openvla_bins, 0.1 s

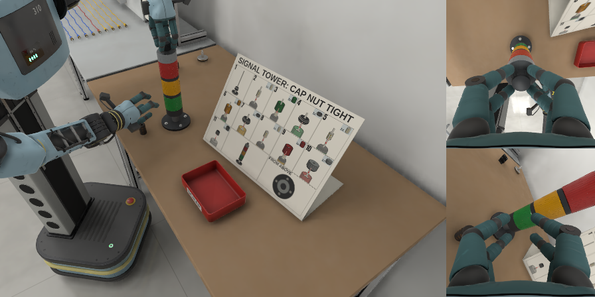R -238 -133 958, 44 -38 81, 59 -56 -58, 30, tips 18 -23 131, 19 23 131, -19 23 131, -19 -23 131. L -170 -308 889, 0 72 70, 46 62 -64, 18, tips 19 17 131, 19 -17 131, -19 -17 131, -19 18 131. Base. Camera 691, 0 -72 -70

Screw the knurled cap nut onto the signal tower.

127 128 129 119 129 116 68 128 128 128 128 128 128 128 128 128 128 128 128 128 128 128 128 98 99 42 128 128 128 128 128 128 128 128 128 128 128 128 128 128 128
